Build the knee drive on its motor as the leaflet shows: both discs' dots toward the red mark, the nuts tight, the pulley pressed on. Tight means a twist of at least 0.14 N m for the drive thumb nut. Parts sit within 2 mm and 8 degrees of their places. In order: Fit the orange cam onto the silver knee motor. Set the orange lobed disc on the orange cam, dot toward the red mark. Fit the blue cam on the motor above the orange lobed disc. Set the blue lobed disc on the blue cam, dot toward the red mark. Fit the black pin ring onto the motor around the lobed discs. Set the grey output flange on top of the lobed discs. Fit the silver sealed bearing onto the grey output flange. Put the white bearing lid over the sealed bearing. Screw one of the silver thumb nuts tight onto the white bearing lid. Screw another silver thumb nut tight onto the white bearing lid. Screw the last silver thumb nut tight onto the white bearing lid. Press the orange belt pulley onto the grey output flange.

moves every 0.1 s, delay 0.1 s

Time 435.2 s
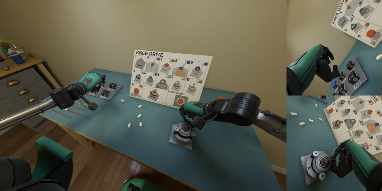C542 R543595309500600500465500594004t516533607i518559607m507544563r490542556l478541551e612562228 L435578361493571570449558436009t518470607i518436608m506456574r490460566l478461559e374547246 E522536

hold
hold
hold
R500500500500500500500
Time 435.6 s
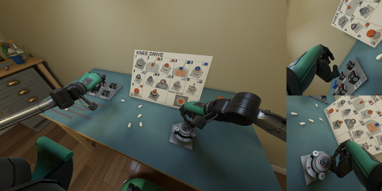C542 R543595309500600500464500593004t517533607i518559607m507545563r490542556l478542551e613562228 L435578362493571570449558436009t518470607i518436608m506456574r490460566l478461559e374547247 E522536

hold
hold
hold
R500500500500500500500
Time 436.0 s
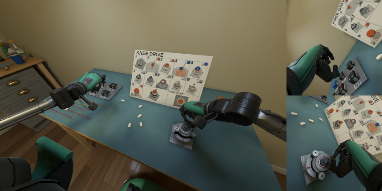C542 R544595309500600500464500593004t517533607i518559607m507545563r490542556l478542551e613562228 L435578362493571570449558436009t518470607i518436608m506456574r490460566l478461559e374547247 E522536

hold
hold
hold
R497500499500502500500t501505498i501495498r500501500
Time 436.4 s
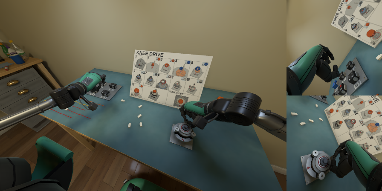C542 R544595309500600500464500593004t518533607i518559607m507545563r490542556l478542551e613562228 L435578362493571570449558436009t518470607i518436608m506456574r490460566l478461559e374547247 E522536

R495500498500500500500t500502499i500499499r500501500
R494500498499481500500t500499500i500501500r500499500
R495500499499459500500t501498500i500501500r500499500
R496499500500447500500t501497501i500501500
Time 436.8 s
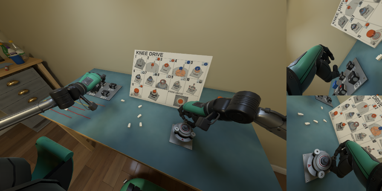C542 R542596309500600499448501586006t516532607i518561607m507545563r490542556l478542551e613562228 L435578362493571570449558436009t518470607i518436608m506456574r490460566l478461559e374547247 E522536

R498499501500445501500t501498500
R498499502500443501500
R499499502500442501500
R498499501500441501500
